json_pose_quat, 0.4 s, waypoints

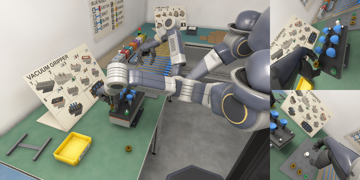R 490 -248 993, 1 0 -100, 98 21 1, 32, tips 15 23 124, 24 70 125, 7 70 126, -10 40 66, -21 39 60. L 515 95 939, 0 0 -100, -77 64 0, 36, tips 14 -21 124, 24 -72 125, 6 -72 125, -10 -40 66, -21 -39 59. Base. Camera 210 572 1411, 32 -75 -57, -92 -40 0
{"right": {"position": [0.490, -0.248, 0.993], "rotation": [0.002, 0.630, 0.776, 0.002], "gripper": 0.032, "thumb": [0.015, 0.023, 0.124], "index": [0.024, 0.070, 0.125], "middle": [0.007, 0.070, 0.126], "ring": [-0.010, 0.040, 0.066], "little": [-0.021, 0.039, 0.060]}, "left": {"position": [0.515, 0.095, 0.939], "rotation": [0.002, -0.423, 0.906, 0.001], "gripper": 0.036, "thumb": [0.014, -0.021, 0.124], "index": [0.024, -0.072, 0.125], "middle": [0.006, -0.072, 0.125], "ring": [-0.010, -0.040, 0.066], "little": [-0.021, -0.039, 0.059]}, "base": [0.000, 0.000, 0.000]}

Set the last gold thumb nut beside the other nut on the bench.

{"right": {"position": [0.491, -0.248, 0.993], "thumb": [0.015, 0.024, 0.124], "middle": [0.007, 0.071, 0.126], "ring": [-0.010, 0.040, 0.065]}, "left": {"rotation": [0.000, -0.425, 0.905, 0.000], "gripper": 0.026, "thumb": [0.015, -0.026, 0.124], "index": [0.024, -0.067, 0.125], "middle": [0.006, -0.067, 0.125]}}
